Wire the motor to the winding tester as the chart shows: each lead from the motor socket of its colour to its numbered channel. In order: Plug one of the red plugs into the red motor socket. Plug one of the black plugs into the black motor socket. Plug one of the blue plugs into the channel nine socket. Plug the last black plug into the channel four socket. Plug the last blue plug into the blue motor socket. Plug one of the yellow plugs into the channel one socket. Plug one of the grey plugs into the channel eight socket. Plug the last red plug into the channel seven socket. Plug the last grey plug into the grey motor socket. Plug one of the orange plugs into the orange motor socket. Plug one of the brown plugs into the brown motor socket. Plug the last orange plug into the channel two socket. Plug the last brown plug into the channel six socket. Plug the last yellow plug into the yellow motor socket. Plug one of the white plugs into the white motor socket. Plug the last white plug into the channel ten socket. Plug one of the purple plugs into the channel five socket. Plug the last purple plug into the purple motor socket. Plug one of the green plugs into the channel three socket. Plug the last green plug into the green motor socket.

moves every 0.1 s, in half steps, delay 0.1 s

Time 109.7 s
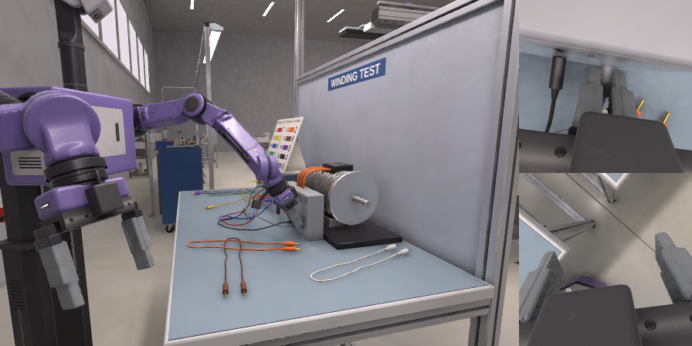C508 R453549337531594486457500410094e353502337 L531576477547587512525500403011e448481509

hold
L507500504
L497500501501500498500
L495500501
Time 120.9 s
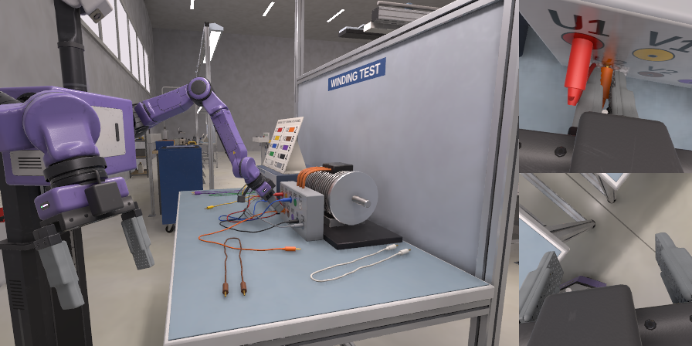C508 R453549337531594486457500410094e354502337 L520575522561577516526500403011e446463535

L522498506501502498508
L519502507501502498500
L510502503503502495500
L499500502504504486500
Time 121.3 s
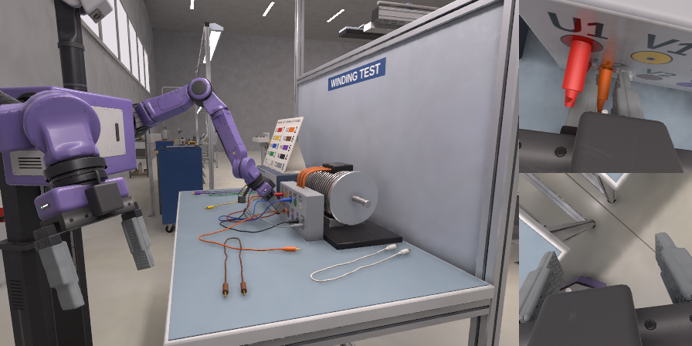C508 R453549337531594486457500410094e354502337 L520575522563576517526500404019e446464535

L491500499506504483500
L485500498504504481500
L486500496504502486500
hold
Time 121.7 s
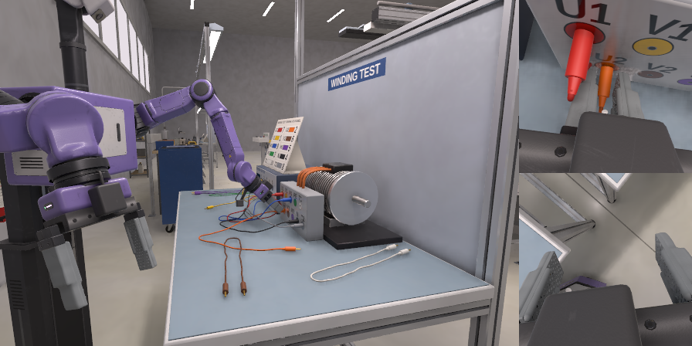C508 R454549337531594486457500410094e354502337 L519575522569570519526500403019e447465537

hold
hold
hold
hold
